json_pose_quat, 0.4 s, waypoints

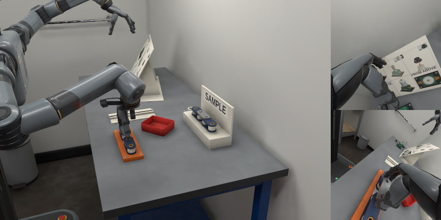R 455 -315 72, 2 2 -100, 6 100 2, 73, tips 18 3 124, 28 92 125, 6 92 124, -14 43 56. L 592 282 321, 1 0 -100, -100 0 -1, 96, tips 17 13 122, 29 -106 123, 6 -107 125, -18 -107 121. Base. Camera 273 -1265 560, 31 86 -40, 94 -34 -2
{"right": {"position": [0.455, -0.315, 0.072], "rotation": [0.010, 0.030, 0.999, 0.011], "gripper": 0.073, "thumb": [0.018, 0.003, 0.124], "index": [0.028, 0.092, 0.125], "middle": [0.006, 0.092, 0.124], "ring": [-0.014, 0.043, 0.056]}, "left": {"position": [0.592, 0.282, 0.321], "rotation": [0.003, -0.707, 0.707, -0.003], "gripper": 0.096, "thumb": [0.017, 0.013, 0.122], "index": [0.029, -0.106, 0.123], "middle": [0.006, -0.107, 0.125], "ring": [-0.018, -0.107, 0.121]}, "base": [0.000, 0.000, 0.000]}

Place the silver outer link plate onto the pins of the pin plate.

{"right": {"position": [0.457, -0.315, 0.057], "rotation": [0.000, 0.026, 1.000, 0.013], "gripper": 0.058, "thumb": [0.019, 0.015, 0.125], "index": [0.028, 0.087, 0.126], "middle": [0.006, 0.086, 0.124], "ring": [-0.013, 0.043, 0.056]}, "left": {"position": [0.592, 0.282, 0.322], "rotation": [0.003, -0.707, 0.707, -0.004]}}
